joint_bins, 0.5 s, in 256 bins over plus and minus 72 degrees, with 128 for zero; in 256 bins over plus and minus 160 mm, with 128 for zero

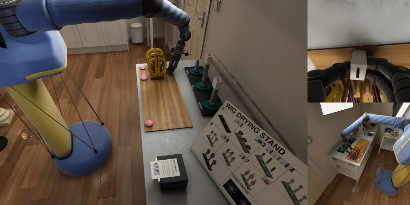R joints 96 17 -124 66 -69 37 -109, 865 -134 855, -32 13 -94, -39 -92 0, 27, tips 0 -26 176, 15 24 178, -15 23 178. Torso joints 738. Base. Camera 335 -1175 1556, 25 69 -68, 93 -37 -2

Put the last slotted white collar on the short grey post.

129 128 128 128 128 128 128 19 128 129 127 128 127 128 128 127 128 128 128 128 128
